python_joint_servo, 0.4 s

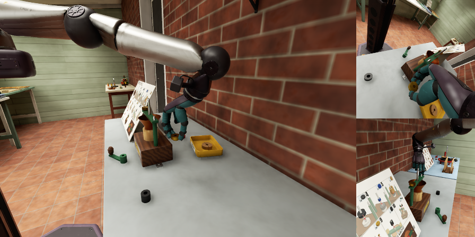R joints 54 100 -41 8 -121 -107 26, 414 -461 148, 2 0 -100, -8 100 0, 22, tips 14 27 124, 24 65 125, 6 64 125, -10 42 56, -22 41 51. Torso joints 916. Base. Camera 98 -793 348, 67 68 -31, 71 -71 -2
arm.servo_j([0.944, 1.739, -0.709, 0.143, -2.120, -1.867, 0.450])
arm.gripper.move(0.022)
arm.move_thumb(0.014, 0.027, 0.124)
arm.move_index(0.024, 0.065, 0.125)
arm.move_middle(0.006, 0.064, 0.125)
arm.move_ring(-0.010, 0.042, 0.056)
arm.move_little(-0.022, 0.041, 0.051)
torso.move(0.916)
base.move(0.000, 0.000, 0.000)

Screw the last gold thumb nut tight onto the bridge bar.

arm.servo_j([0.540, 1.566, -0.935, 0.636, -2.411, -1.786, -0.525])
arm.gripper.move(0.007)
arm.move_thumb(0.015, 0.037, 0.122)
arm.move_index(0.023, 0.061, 0.124)
arm.move_middle(0.006, 0.060, 0.124)
arm.move_ring(-0.011, 0.043, 0.056)
